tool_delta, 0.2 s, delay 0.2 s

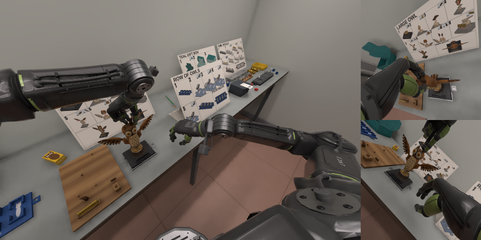R -12 447 353, -28 95 15, -84 -32 45, 20, tips 15 29 125, 24 65 125, 6 65 125, -10 40 66, -22 39 59. L -190 340 363, 4 100 0, 93 -4 -36, 21, tips 15 -29 124, 23 -65 125, 6 -65 125, -10 -41 60, -21 -39 55. Base. Camera 551, 0 68 73, 100 0 0

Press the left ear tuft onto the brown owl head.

R500500500500500500501t500500500i500500500m500500500r500500500l500500500 L499501486500500500499t500500500i500501500m500500500r500500505l500500504 B500500500
